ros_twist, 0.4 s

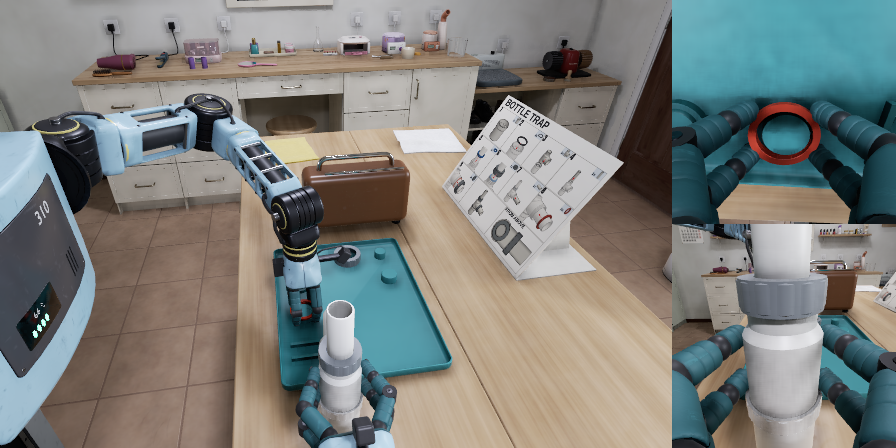R 452 -82 140, -2 100 0, 100 2 -1, 46, tips 19 -32 131, 19 31 131, -19 31 131, -19 -32 131. L 421 180 21, 0 0 -100, 8 -100 0, 35, tips 19 26 131, 19 -25 131, -19 -26 131, -19 26 131. Base. Camera 398 -419 608, 12 83 -55, 99 -15 -1

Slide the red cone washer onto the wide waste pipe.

right_twist: {linear: {x: 0.000, y: 0.000, z: 0.000}, angular: {x: 0.00, y: 0.00, z: 0.00}}
right_gripper: {position: 0.032}
right_thumb: {thumb_x: 0.000, thumb_y: 0.000, thumb_z: 0.000}
right_index: {index_x: 0.000, index_y: 0.000, index_z: 0.000}
right_middle: {middle_x: 0.000, middle_y: 0.000, middle_z: 0.000}
right_ring: {ring_x: 0.000, ring_y: 0.000, ring_z: 0.000}
left_twist: {linear: {x: 0.000, y: -0.002, z: 0.042}, angular: {x: -0.20, y: 0.01, z: 0.06}}
left_gripper: {position: 0.020}
left_thumb: {thumb_x: 0.000, thumb_y: 0.000, thumb_z: 0.000}
left_index: {index_x: 0.000, index_y: 0.000, index_z: 0.000}
left_middle: {middle_x: 0.000, middle_y: 0.000, middle_z: 0.000}
left_ring: {ring_x: 0.000, ring_y: 0.000, ring_z: 0.000}
cmd_vel: {linear: {x: 0.000, y: 0.000}, angular: {z: 0.000}}
